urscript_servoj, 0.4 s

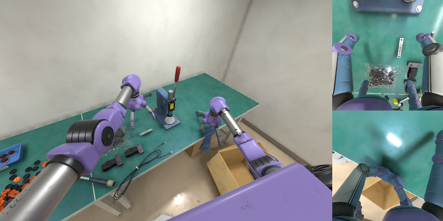R joints 14 33 81 71 -117 122, 547 -513 19, 2 0 -100, 3 -100 0, 30, tips 0 -24 179, 146 0 158, 0 25 179, -146 0 157. L joints 68 -23 17 25 -105 115, 736 -40 148, 0 0 -100, -49 -87 0, 195, tips 0 110 179, 110 0 179, 0 -110 179, -110 0 179. Camera 97 -26 784, 68 -23 -69, -32 -95 0
servoj([0.2465, 0.5740, 1.4060, 1.2475, -2.0452, 2.1341]) # right
rq_move(216) # right
set_thumb([0.000, -0.024, 0.179]) # right
set_index([0.146, 0.000, 0.158]) # right
set_middle([0.000, 0.025, 0.179]) # right
set_ring([-0.146, 0.000, 0.157]) # right
servoj([1.1914, -0.4016, 0.2934, 0.4303, -1.8301, 2.0156]) # left
rq_move(0) # left
set_thumb([0.000, 0.110, 0.179]) # left
set_index([0.110, 0.000, 0.179]) # left
set_middle([0.000, -0.110, 0.179]) # left
set_ring([-0.110, 0.000, 0.179]) # left

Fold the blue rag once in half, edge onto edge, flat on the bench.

servoj([0.2659, 0.5594, 1.3761, 1.2287, -2.0416, 2.3498]) # right
rq_move(210) # right
set_thumb([0.000, -0.027, 0.180]) # right
set_middle([0.001, 0.026, 0.180]) # right
set_ring([-0.145, 0.000, 0.158]) # right
servoj([1.1987, -0.4011, 0.2798, 0.4293, -1.8213, 2.0127]) # left
